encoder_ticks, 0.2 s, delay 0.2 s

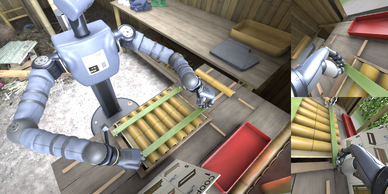R joints 85 32 -84 76 99 -57 -23, 629 -81 867, 0 0 -100, 45 89 0, 15, tips 15 32 124, 25 63 125, 6 61 124, -10 41 56, -22 41 52. L joints 54 41 -39 93 22 -114 81, 595 371 868, 0 0 -100, -45 -90 0, 15, tips 15 -32 124, 25 -60 126, 6 -64 125, -10 -41 56, -22 -41 51. Torso joints 581. Base. Camera 840 -104 1552, -55 29 -79, 54 84 -7
3011,2412,1087,2918,3171,1402,1785,15,15,32,124,25,63,125,6,61,124,-10,41,56,-22,41,52,2667,2513,1601,3107,2300,754,2966,15,15,-32,124,25,-60,126,6,-64,125,-10,-41,56,-22,-41,51,581,0,0,2048

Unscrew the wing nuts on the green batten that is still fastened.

3010,2412,1087,2919,3169,1402,1787,68,15,7,124,23,95,123,6,84,125,-10,40,65,-21,39,58,2666,2515,1601,3107,2301,755,2965,63,15,-10,124,24,-90,124,6,-84,125,-10,-40,64,-21,-39,55,581,0,0,2048
